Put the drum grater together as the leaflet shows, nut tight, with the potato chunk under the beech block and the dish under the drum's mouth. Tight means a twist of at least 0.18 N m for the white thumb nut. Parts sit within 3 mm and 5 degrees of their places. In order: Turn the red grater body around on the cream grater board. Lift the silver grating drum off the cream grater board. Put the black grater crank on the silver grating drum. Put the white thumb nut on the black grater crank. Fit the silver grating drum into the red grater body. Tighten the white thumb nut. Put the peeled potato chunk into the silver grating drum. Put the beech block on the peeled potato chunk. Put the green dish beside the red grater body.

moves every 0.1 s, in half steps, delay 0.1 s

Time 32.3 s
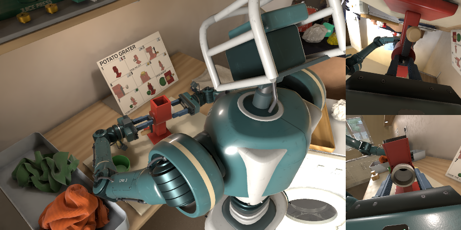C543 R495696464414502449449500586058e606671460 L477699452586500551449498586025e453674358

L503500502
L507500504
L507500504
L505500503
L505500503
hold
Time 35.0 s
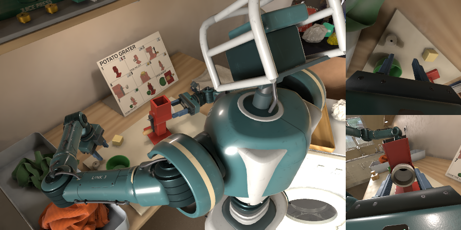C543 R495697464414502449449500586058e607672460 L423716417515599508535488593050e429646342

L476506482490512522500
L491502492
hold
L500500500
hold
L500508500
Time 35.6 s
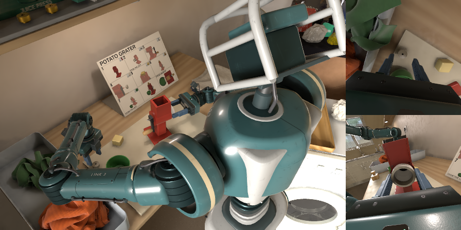C543 R495697464414502449449500586058e607672460 L419717414501600501543499590050e429645342

L498520499
L499534497
L501546496
L501542496
L499528497
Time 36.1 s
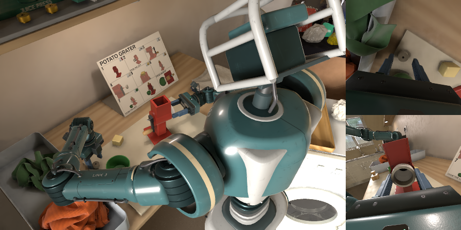C543 R495697464414502449449500586058e607672460 L419724414501600501543499590050e430648342

L498514499
hold
hold
L500500500500498500465
hold
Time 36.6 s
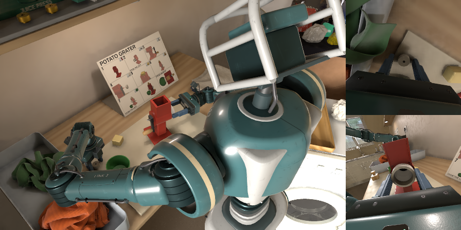C543 R495697464414502449449500586058e607672460 L419728413501600501543499590050e431650343

hold
hold
hold
hold
L500498500
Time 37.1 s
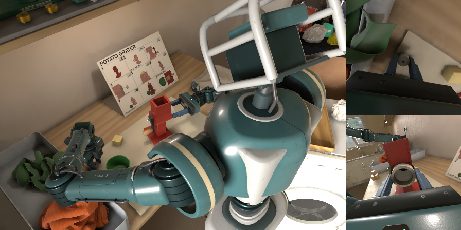C543 R495697464414502449449500586058e607672460 L419728413501600501542499591028e431650343

L500482500
L500462500
L500454500
L498458499
L500474500
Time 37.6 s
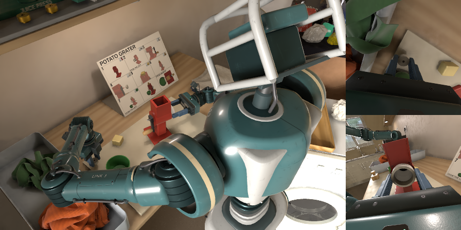C543 R495696464414502449449500586058e607672460 L419720413501600501542498591028e430647341

hold
hold
hold
hold
L505498503502492494500e498492503
L515496510504478486500
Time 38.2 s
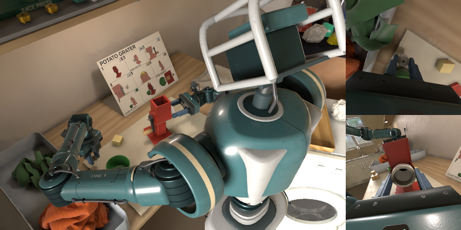C543 R495696464414502449449500586058e607672460 L419718413502600501541498591028e429646341

L528492519508460474500
L538488525508444462500
L544486531507436457500
L547486534505436453500
L547484534501436448500
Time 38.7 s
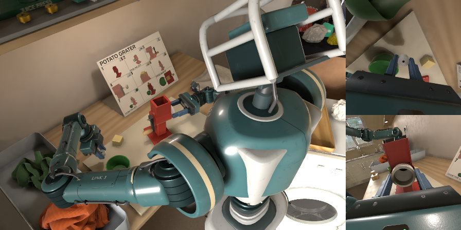C543 R495697464414502449449500586058e607671460 L430715420533593517486487598028e431649341

L546482533495440446500
L546482533491442444500
L546482533488444442500
L546480533482450440500e512522510
L546480533477454437500e513520516
